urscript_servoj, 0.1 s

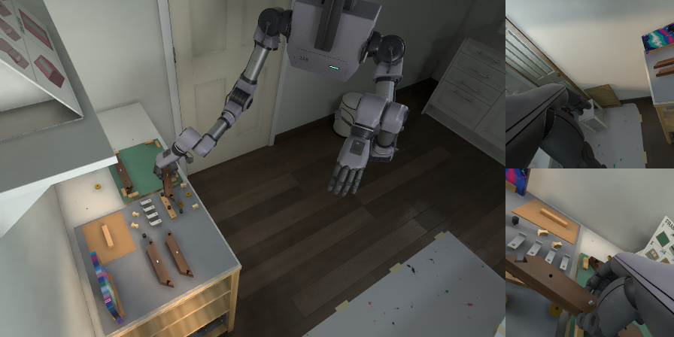R joints 13 12 70 -20 -59 57, 531 -455 89, 2 -3 -100, 64 -77 4, 26, tips 14 26 124, 22 67 125, 5 67 125, -12 42 56, -28 39 51. L joints 35 16 118 -162 115 -172, 519 207 435, 0 0 -100, -100 0 0, 96, tips 15 12 123, 26 -105 124, 5 -106 125, -16 -106 122, -40 -102 103. Torso joints 709. Base. Camera 1233 175 1142, -64 -22 -73, -41 91 8
servoj([0.2341, 0.2107, 1.2168, -0.3565, -1.0235, 0.9936]) # right
rq_move(187) # right
set_thumb([0.014, 0.026, 0.124]) # right
set_index([0.022, 0.067, 0.125]) # right
set_middle([0.005, 0.067, 0.125]) # right
set_ring([-0.012, 0.042, 0.056]) # right
set_little([-0.028, 0.039, 0.051]) # right
servoj([0.6110, 0.2796, 2.0651, -2.8335, 2.0125, -2.9986]) # left
rq_move(0) # left
set_thumb([0.015, 0.012, 0.123]) # left
set_index([0.026, -0.105, 0.124]) # left
set_middle([0.005, -0.106, 0.125]) # left
set_ring([-0.016, -0.106, 0.122]) # left
set_little([-0.040, -0.102, 0.103]) # left
set_torso([0.709])
set_base([0.000, 0.000, 0.0000])

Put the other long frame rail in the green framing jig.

servoj([0.2402, 0.2037, 1.2114, -0.3646, -1.0238, 0.9957]) # right
rq_move(226) # right
set_thumb([0.020, 0.062, 0.109]) # right
set_index([0.020, 0.047, 0.118]) # right
set_middle([0.005, 0.048, 0.117]) # right
set_ring([-0.012, 0.042, 0.057]) # right
set_little([-0.027, 0.039, 0.052]) # right
servoj([0.6144, 0.2874, 2.0608, -2.8254, 2.0067, -2.9957]) # left
set_base([-0.025, -0.016, -0.0608])
